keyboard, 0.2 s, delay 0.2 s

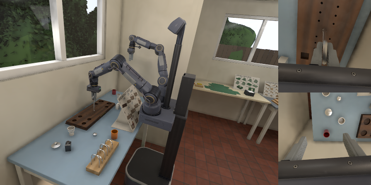R -64 259 1618, -1 100 0, -21 0 -98, 77. L -342 567 1159, 0 100 1, -98 0 20, 9. Base. Camera 721, 4 37 93, 99 -11 0

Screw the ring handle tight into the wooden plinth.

L> r1 e6 x9
